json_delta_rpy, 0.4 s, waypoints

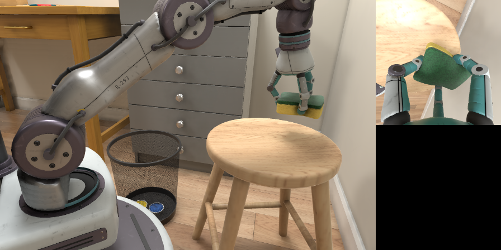R 556 -70 530, 20 -3 -98, 54 -83 13, 53, tips 0 -31 123, 31 18 123, -29 17 124. Camera 75 -459 719, 43 81 -39, 88 -47 0

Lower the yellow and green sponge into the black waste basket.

{"arm": {"position": {"x": -22.9, "y": 38.8, "z": 1.4}, "rotation": {"roll": 0.7, "pitch": 0.2, "yaw": 1.7}, "grip": 0.35, "thumb": {"thumb_x": 0.0, "thumb_y": 2.6, "thumb_z": -0.9}, "index": {"index_x": -3.3, "index_y": -1.6, "index_z": 0.0}, "middle": {"middle_x": 3.1, "middle_y": -1.5, "middle_z": 0.0}}}
